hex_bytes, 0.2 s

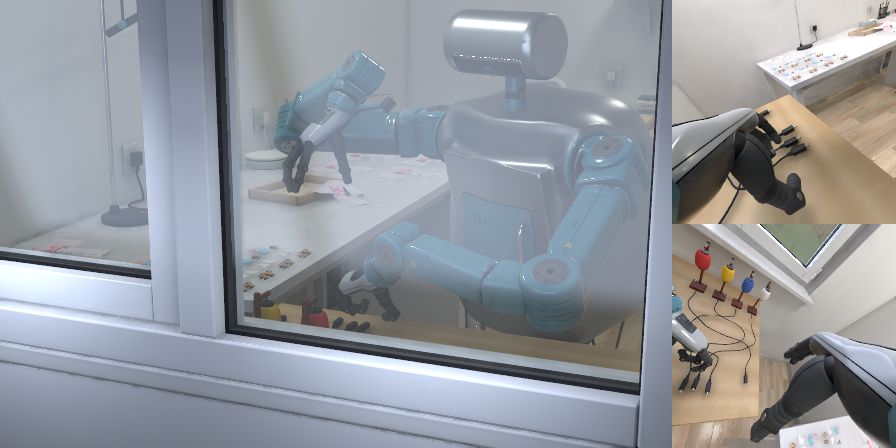R -34 445 2050, 0 100 0, -84 0 -54, 96, tips 15 -12 123, 21 106 124, 4 106 125. L 53 667 1918, 20 90 38, 88 0 -48, 34, tips 15 -13 110, 15 -80 111, 6 -43 74. Camera 703, 0 25 97, 100 1 0

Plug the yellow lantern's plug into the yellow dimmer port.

8008008008008008000008008008008008008008008008007A580B8FF800800800A4E800800800800800800800800800
